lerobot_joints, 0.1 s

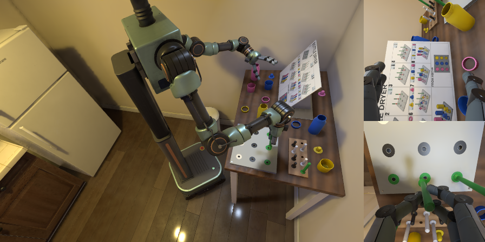R joints -2 31 94 31 -92 -47, 410 -409 114, 0 0 -100, 66 75 0, 0, tips 0 -8 144, 12 12 147, -12 -1 143. L joints 40 -7 37 62 -70 -79, 640 -38 215, 16 -88 -44, -35 36 -86, 126, tips 0 75 145, 12 -74 147, -12 -74 147. Torso joints 941. Base. Camera -36 -755 994, 7 63 -77, 90 -37 -23
{"right_j1.pos": -1.8, "right_j2.pos": 31.2, "right_j3.pos": 94.2, "right_j4.pos": 31.1, "right_j5.pos": -91.8, "right_j6.pos": -46.7, "right_grip.pos": 0, "right_thumb_x.pos": 0.0, "right_thumb_y.pos": -7.8, "right_thumb_z.pos": 144.3, "right_index_x.pos": 11.5, "right_index_y.pos": 11.6, "right_index_z.pos": 147.1, "right_middle_x.pos": -11.5, "right_middle_y.pos": -0.9, "right_middle_z.pos": 142.8, "left_j1.pos": 40.5, "left_j2.pos": -6.6, "left_j3.pos": 36.6, "left_j4.pos": 61.7, "left_j5.pos": -70.4, "left_j6.pos": -79.2, "left_grip.pos": 100, "left_thumb_x.pos": 0.0, "left_thumb_y.pos": 75.1, "left_thumb_z.pos": 145.4, "left_index_x.pos": 11.5, "left_index_y.pos": -74.0, "left_index_z.pos": 146.6, "left_middle_x.pos": -11.5, "left_middle_y.pos": -74.1, "left_middle_z.pos": 146.5, "t1.pos": 940.8, "forward.pos": 0.0, "left.pos": 0.0, "turn_left.pos": 0.0}

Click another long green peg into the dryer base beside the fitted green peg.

{"right_j1.pos": -3.2, "right_j2.pos": 33.5, "right_j3.pos": 93.5, "right_j4.pos": 36.4, "right_j5.pos": -88.3, "right_j6.pos": -47.0, "right_grip.pos": 0, "right_thumb_x.pos": 0.0, "right_thumb_y.pos": 7.3, "right_thumb_z.pos": 137.2, "right_index_x.pos": 11.5, "right_index_y.pos": -10.3, "right_index_z.pos": 136.2, "right_middle_x.pos": -11.5, "right_middle_y.pos": -7.2, "right_middle_z.pos": 139.5, "left_j1.pos": 40.4, "left_j2.pos": -6.6, "left_j3.pos": 36.8, "left_j4.pos": 61.6, "left_j5.pos": -70.4, "left_j6.pos": -79.1, "left_grip.pos": 100, "left_thumb_x.pos": 0.0, "left_thumb_y.pos": 75.2, "left_thumb_z.pos": 145.4, "left_index_x.pos": 11.5, "left_index_y.pos": -73.9, "left_index_z.pos": 146.6, "left_middle_x.pos": -11.5, "left_middle_y.pos": -74.1, "left_middle_z.pos": 146.5, "t1.pos": 940.7, "forward.pos": 0.0, "left.pos": 0.0, "turn_left.pos": 0.0}
